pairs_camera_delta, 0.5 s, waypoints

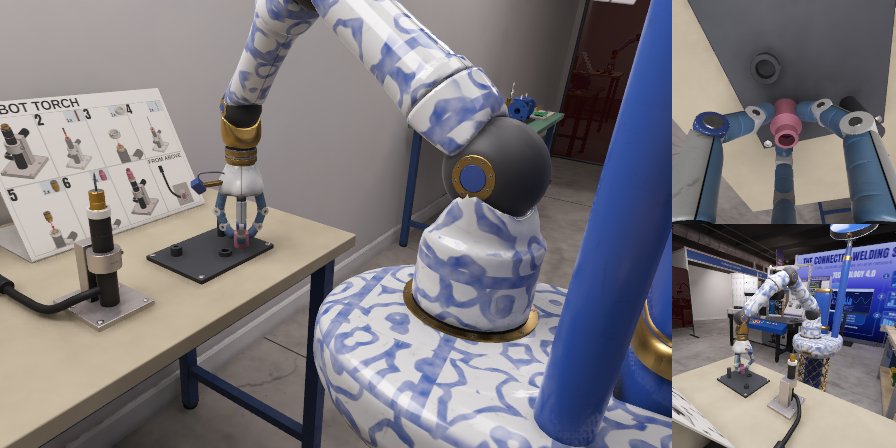R -192 19 991, -7 92 38, -19 -39 90, 24, tips 0 -18 147, 18 10 146, -19 11 146. Camera 450, 7 -92 -38

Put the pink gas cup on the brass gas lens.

position x=-7 y=-28 z=-28 rotation rx=+0.2 ry=-2.8 rz=-1.1 grip=-15 thumb thumb_x=+0 thumb_y=+7 thumb_z=-3 index index_x=-6 index_y=-4 index_z=-4 middle middle_x=+8 middle_y=-5 middle_z=-4
